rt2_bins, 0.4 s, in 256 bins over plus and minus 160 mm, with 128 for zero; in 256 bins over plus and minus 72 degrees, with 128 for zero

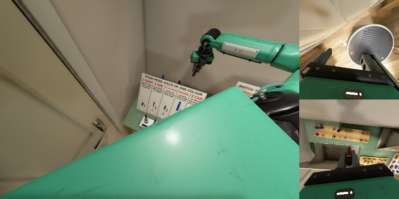R 469 -523 1108, 0 0 -100, -55 -84 0, 17. L 130 289 706, 0 0 -100, 0 -100 0, 110. Base. Head -26 60. Camera 112 -31 1675, 45 -22 -87, -43 -90 0

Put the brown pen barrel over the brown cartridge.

0 112 182 160 128 128 155 254 128 128 128 128 128 128 0 128 128 128 128 128
